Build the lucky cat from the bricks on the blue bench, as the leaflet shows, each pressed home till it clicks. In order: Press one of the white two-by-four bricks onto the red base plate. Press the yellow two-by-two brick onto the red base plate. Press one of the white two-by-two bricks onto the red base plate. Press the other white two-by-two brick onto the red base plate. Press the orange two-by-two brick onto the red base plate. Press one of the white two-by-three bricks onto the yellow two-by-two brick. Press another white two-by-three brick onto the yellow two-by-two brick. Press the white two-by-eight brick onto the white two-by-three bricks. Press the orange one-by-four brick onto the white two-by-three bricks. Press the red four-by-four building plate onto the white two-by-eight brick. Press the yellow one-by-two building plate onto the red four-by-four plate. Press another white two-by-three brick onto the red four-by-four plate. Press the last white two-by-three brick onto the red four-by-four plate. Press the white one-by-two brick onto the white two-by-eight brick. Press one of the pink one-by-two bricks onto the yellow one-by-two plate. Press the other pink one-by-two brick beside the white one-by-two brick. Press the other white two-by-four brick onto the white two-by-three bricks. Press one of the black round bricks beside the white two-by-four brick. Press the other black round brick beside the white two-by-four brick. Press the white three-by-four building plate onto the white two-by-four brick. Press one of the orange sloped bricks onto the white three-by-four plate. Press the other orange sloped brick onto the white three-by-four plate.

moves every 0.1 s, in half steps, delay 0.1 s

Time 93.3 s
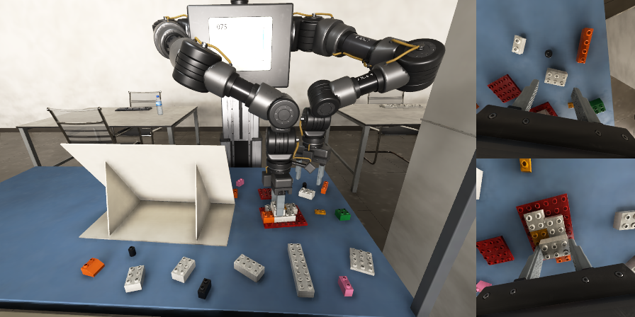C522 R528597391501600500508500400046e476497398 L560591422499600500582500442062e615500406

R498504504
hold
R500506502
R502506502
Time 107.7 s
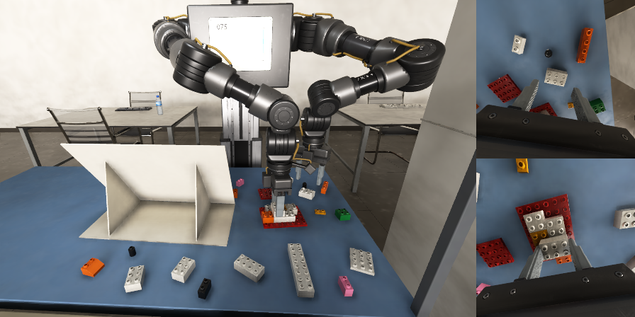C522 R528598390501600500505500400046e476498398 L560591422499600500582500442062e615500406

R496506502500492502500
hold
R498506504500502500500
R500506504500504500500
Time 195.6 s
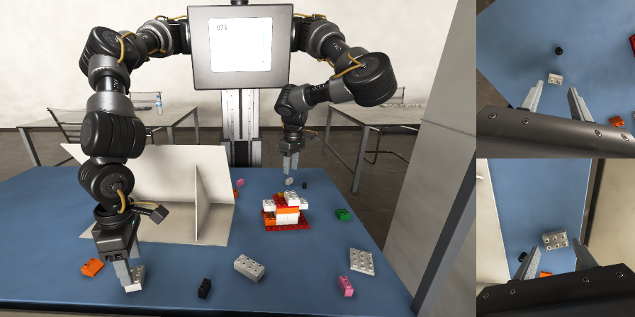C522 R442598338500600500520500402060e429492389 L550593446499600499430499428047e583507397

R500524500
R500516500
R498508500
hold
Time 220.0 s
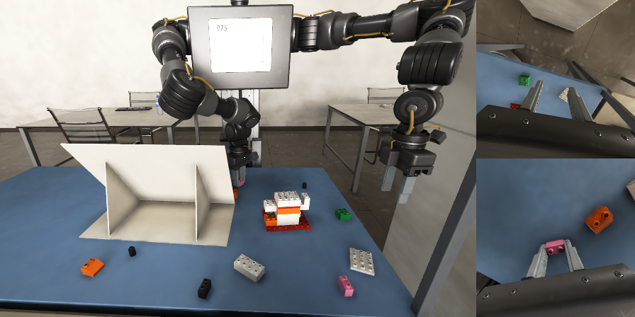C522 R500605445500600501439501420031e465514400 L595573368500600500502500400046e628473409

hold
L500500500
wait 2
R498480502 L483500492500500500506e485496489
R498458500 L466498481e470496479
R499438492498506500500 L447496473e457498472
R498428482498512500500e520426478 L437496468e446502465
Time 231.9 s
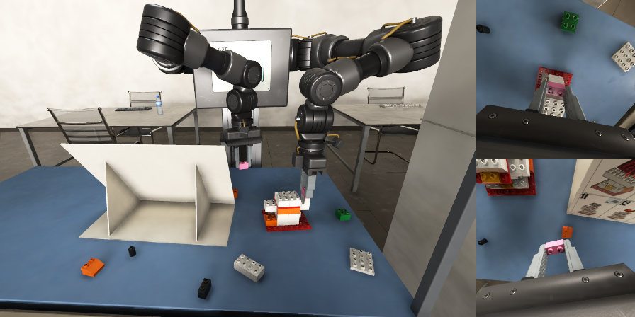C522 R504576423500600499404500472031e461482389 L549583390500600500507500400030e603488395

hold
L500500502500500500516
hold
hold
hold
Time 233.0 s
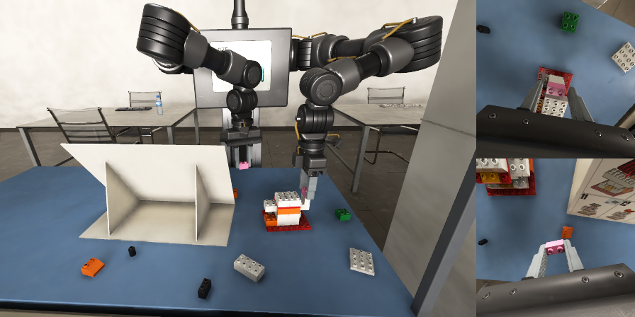C522 R504576423500600499404500472031e461481389 L549581390500600500506500400046e603486396

L558472516500516500500
L578482518500522500500
L582488520500524500500
L567496526500526500500
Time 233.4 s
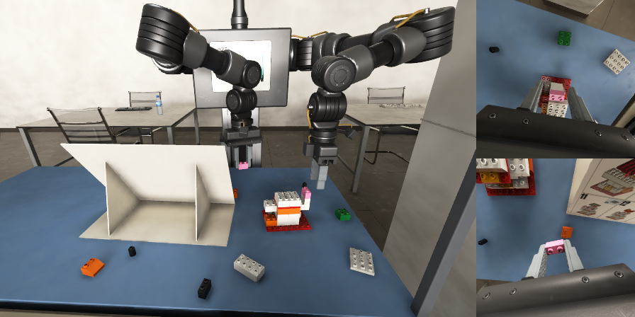C522 R504576423500600499404500472031e461481389 L561576393500600499494499400046e618483403

L549502531500530500500e547496532
L536506537500532500500
R500500498 L530508537500532500500
R515498486500502500500 L530512539500534500500
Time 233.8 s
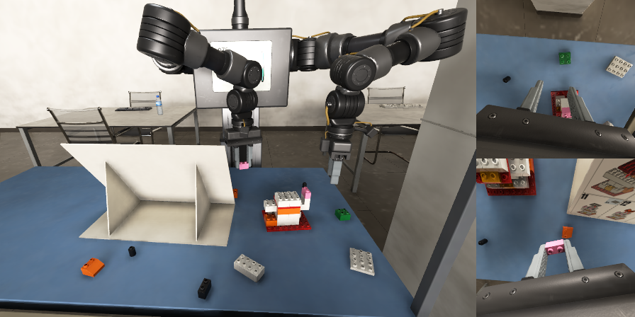C522 R504576423500600499404500472031e461481389 L571577400499600499473499404046e627483409

R529498473500506500500 L530512539500534498500
R544498455500510500500 L530510539500534498500
R552500441500512500500 L528510539502534500500
R558500436502512500500 L528510539502532500500
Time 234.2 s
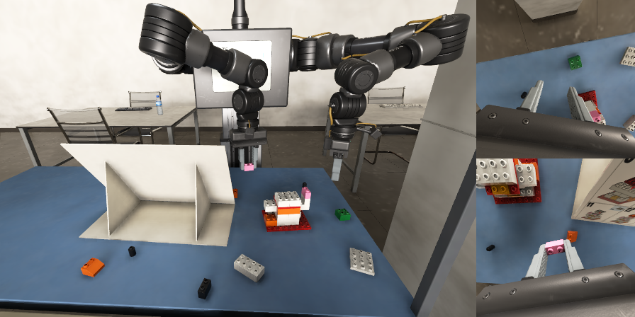C522 R509576417500600499403500476031e462481389 L577579407500600499452499412046e631485413

R560498436500514500500 L528510537500532500500
R560496436500514500500 L523508530500526500500
R560496436500512500500 L516506521500518500500
R556500438500512498500 L509502511
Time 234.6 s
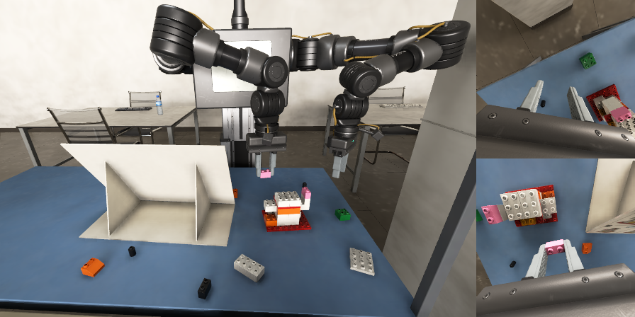C522 R522576404499600501401499486031e468482391 L582581415500600500434500425046e637488418

R550506441498510498500 L502500504
R540516456498506498500
R527522473
R513516487
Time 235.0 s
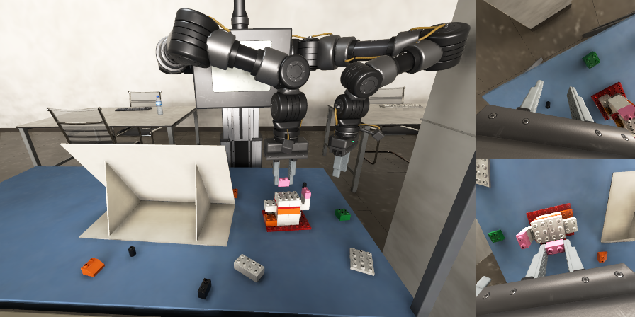C522 R533577392500600501400500493031e477484394 L583581416500600499431499428046e639488420

hold
R500500500500502500500
hold
hold
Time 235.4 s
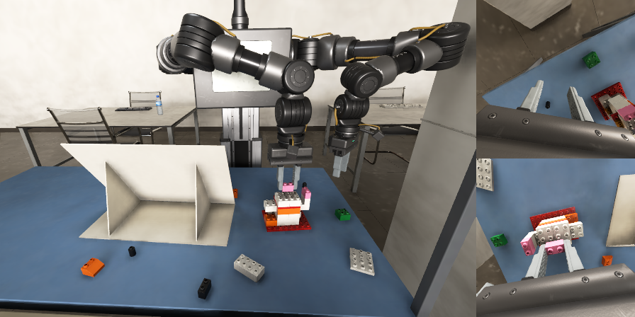C522 R535579390500600500400500494031e479485395 L583581416500600500431500428046e639488420

R500500502
R499504506
R499506508498502500500
R499508506
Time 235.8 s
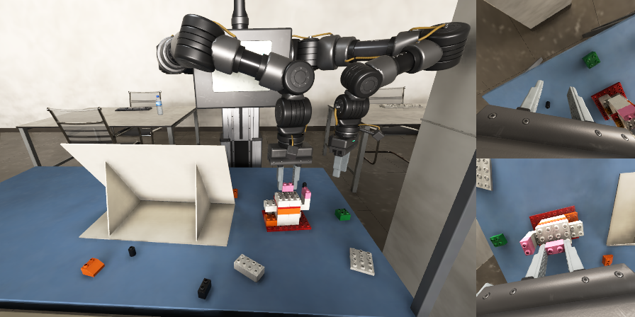C522 R535580391500600500400500494031e479486395 L583581416500600500431500428046e639488420

R498508504
R500506502
hold
hold
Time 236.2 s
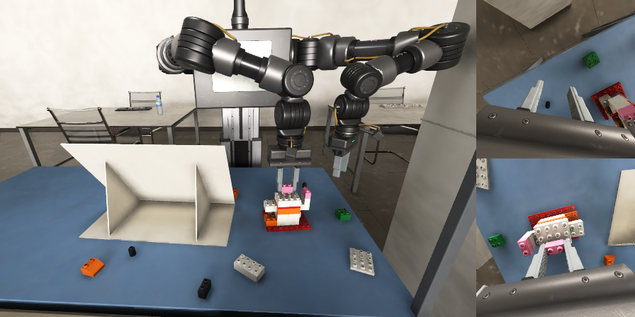C522 R535581391500600500400500495031e479487395 L583581416500600500431500428046e639488420

hold
R498502500
R498504500
R500506500
R500504500
R500504500
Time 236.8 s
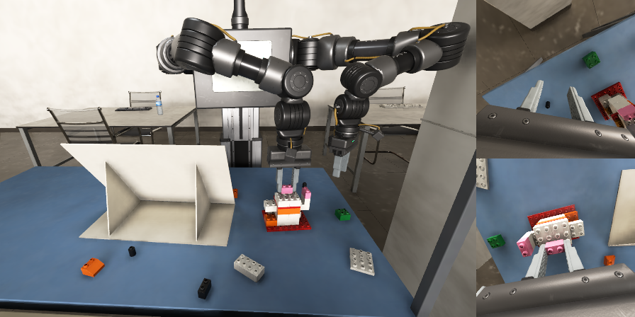C522 R535582391500600500400500495031e479487395 L583581416500600500431500428046e639488420

hold
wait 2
R500506500
R500508500
R500508500
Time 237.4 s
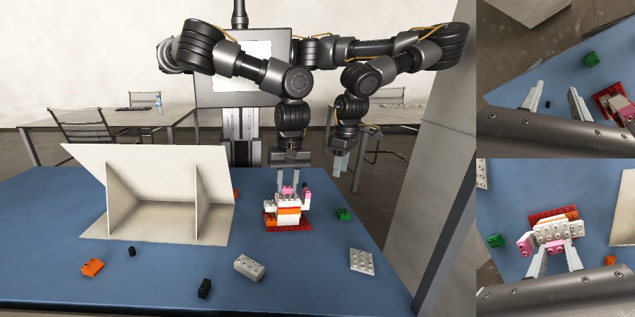C522 R535582391500600500400500495031e479487395 L583581416500600500431499428046e639488420

R500508500
R500508500
hold
R500510500
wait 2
R500500498
hold
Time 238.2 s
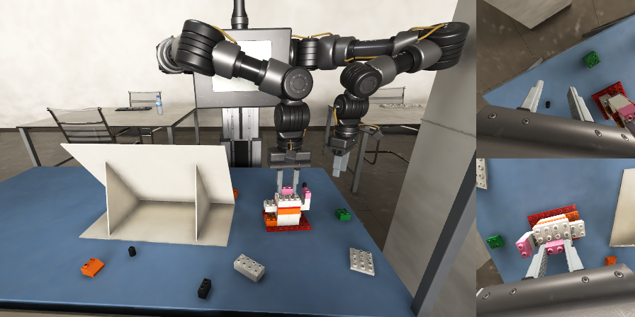C522 R535583391500600499400500495031e479488395 L583581417500600499431499428046e639488420

hold
hold
hold
R500500502500500500515
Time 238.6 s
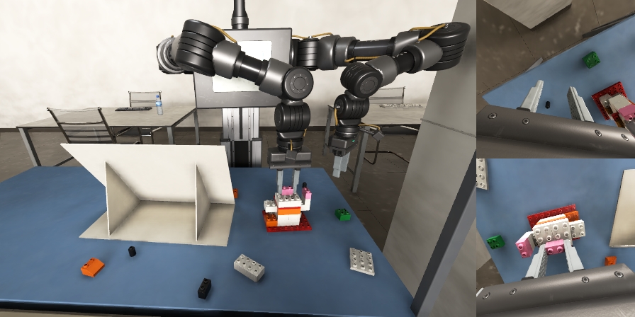C522 R535583391500600500400500495031e479488395 L583581416500600500431500428046e639488420

R500500500500500500511
hold
hold
hold
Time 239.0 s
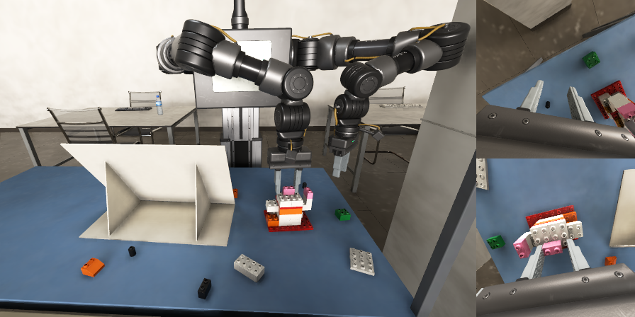C522 R535583391500600500400500495042e479488395 L583581416500600500431500428046e639488420

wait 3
R500496502
R500490502
R500478502
R500462500
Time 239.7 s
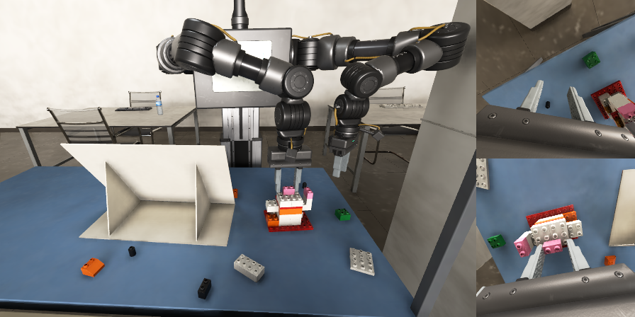C522 R535580391500600500400500495042e479486395 L583581416500600500431500428046e639488420

R500462500
R498478500
hold
hold
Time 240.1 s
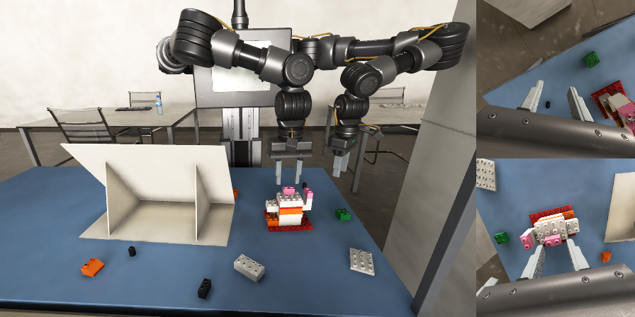C522 R535575391500600499400500495042e478483395 L583581416500600500431499428046e639488420

hold
R496500480502506500540
R492496457502510500540
R483496433500516500540
R478496418500520502530
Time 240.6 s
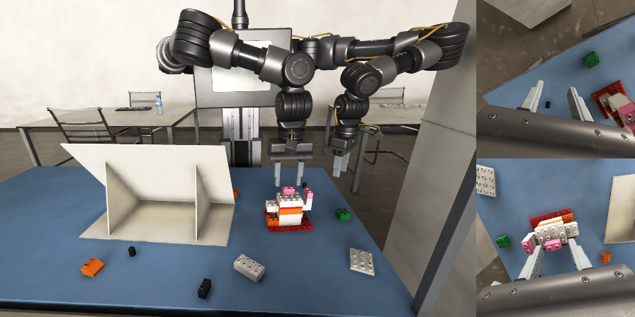C522 R534575385500600501400500500062e478483395 L583581416500600500431499428046e639488420

R475496412500524502500
R473498414500524500500
R463508429500528500500
R454518442498532500500
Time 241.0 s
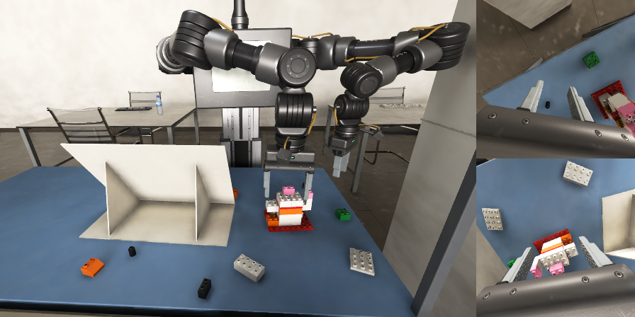C522 R529574369499600501401499515085e478484395 L583581416500600500431499428046e639488420

R448522445498534500500
R448524445498534500500
R450524445500534500500
R452528444500534500500
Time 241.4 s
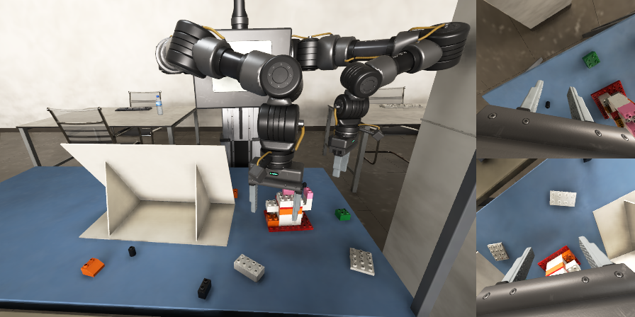C522 R519579357500600501407499538085e475489393 L583581416500600500431500428046e639488420

R453536450498530500500
R452546459498524500500
R459542468500516500500
R472532479500510500500
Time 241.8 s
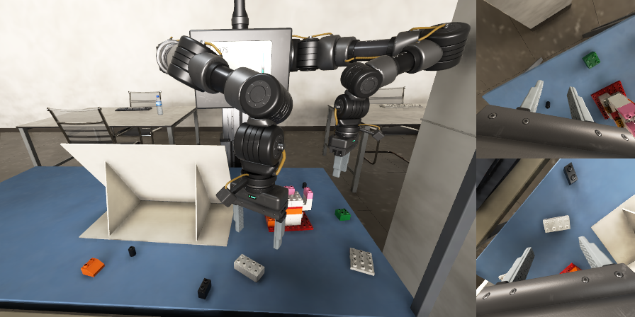C522 R508588346500600501419499558085e476500394 L583581416500600500431499428046e639488420

R489516491498506500500
hold
hold
hold
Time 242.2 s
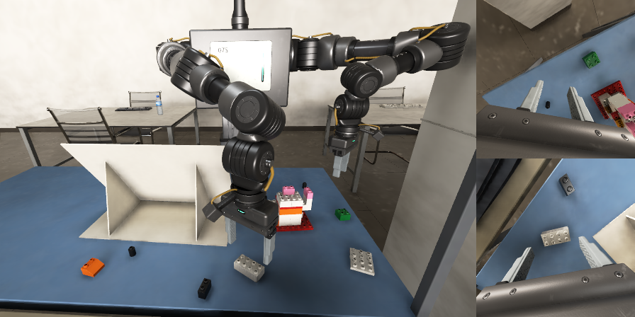C522 R506591344500600501421500562085e476502395 L583581416500600500431499428046e639488420

R500508500
R500520500
R502530502
R502536502
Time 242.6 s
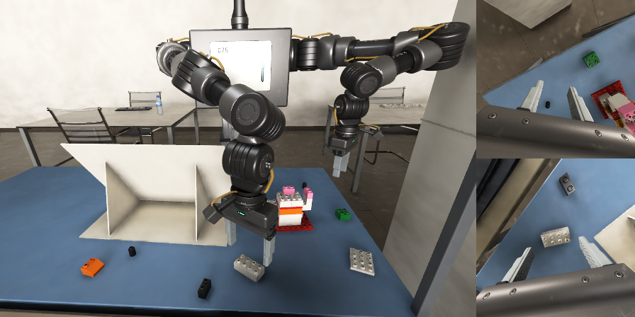C522 R506593344500600501421500561085e477504396 L583581416500600500431500428046e639488420

R502540502498498500500e509526509
R500542502e503524508
R498534502e503520506
R500524500e505516506
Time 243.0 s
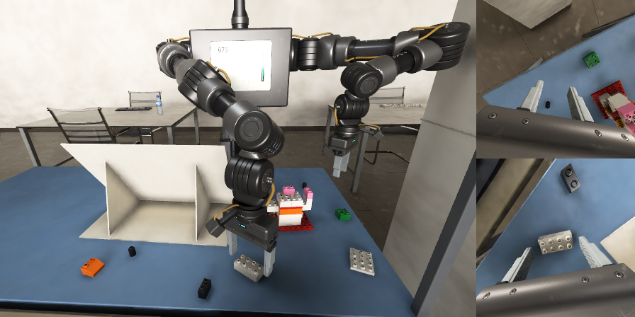C522 R506601344500600500421500561085e479509398 L583581416500600500431499428046e639488420

Re504508504
R502504500
hold
R500500500
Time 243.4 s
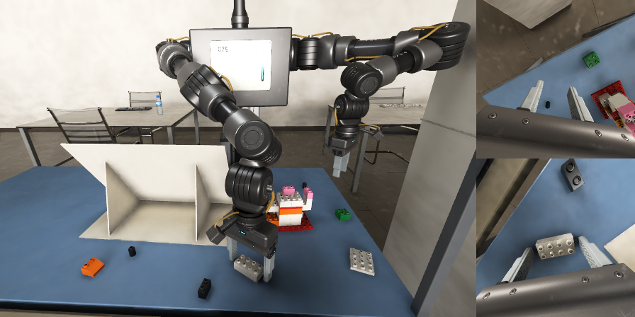C522 R506604344500600500421500561085e480512399 L583581416500600500431500428046e638488420

R500498498500500500460
R500498500500500500460
R500500500500500500460
hold
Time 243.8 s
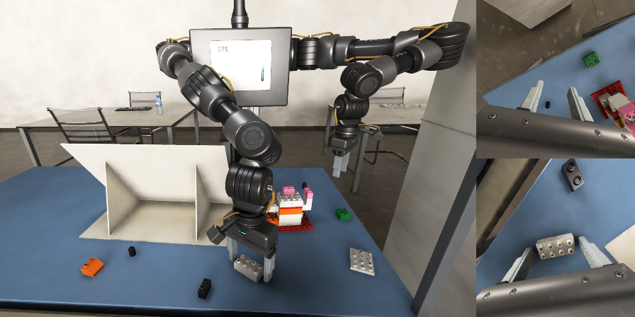C522 R506604344500600500421500561084e480512399 L583581416500600500431500428046e638488420

R500500500500500500460
R500500500500500500490
R498500502500500500490
R498500502500500500490
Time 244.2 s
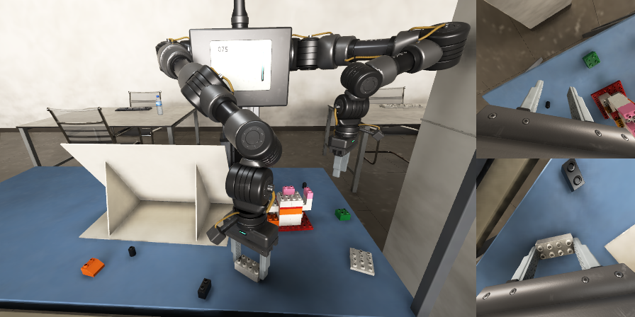C522 R506604344500600500421500561062e481512399 L583581416500600500431500428046e638488420

hold
R500500500
hold
hold
R500500500
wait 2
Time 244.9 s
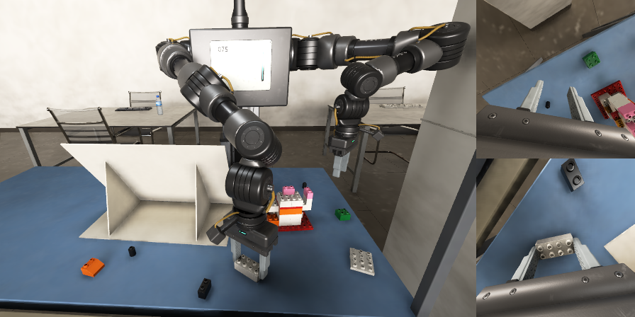C522 R506604344500600500421500561062e480512399 L583581416500600500431500428046e639488420

R498480500
R500458502e478458478
R507436507500496500500e467436471
R516424519502490500500e467426473
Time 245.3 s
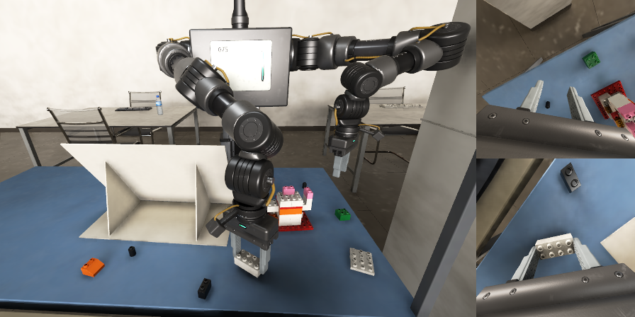C522 R507597345500600500420500560062e476504395 L583581416500600500431500428046e639488420

R525418526502486500500e472422479
R529424533500484500500e481432488
R536436539500478500500e489442495
R540450542500474500500e500454500
